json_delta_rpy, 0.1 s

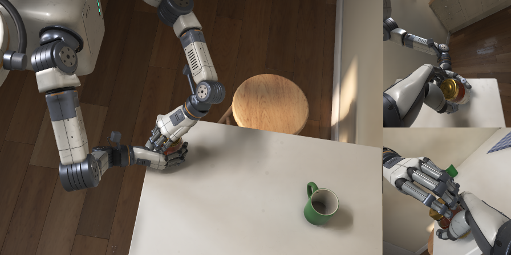R 344 -153 49, 55 81 -19, 83 -56 0, 57, tips 15 6 124, 21 79 125, 4 78 125, -13 80 122, -27 96 107. L 331 -166 98, 0 0 -100, 84 54 0, 75, tips 15 -2 124, 21 -92 126, 4 -92 125, -12 -93 122, -27 -94 107. Camera 454 -872 1528, -4 46 -89, 99 15 3

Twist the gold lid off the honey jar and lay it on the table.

{"right": {"grip": 0.55, "index": {"index_x": 0.0, "index_y": -1.6, "index_z": 0.0}, "middle": {"middle_x": 0.0, "middle_y": -1.7, "middle_z": 0.0}, "ring": {"ring_x": 0.0, "ring_y": 0.1, "ring_z": 1.1}, "little": {"little_x": 0.0, "little_y": -1.6, "little_z": 0.7}}}
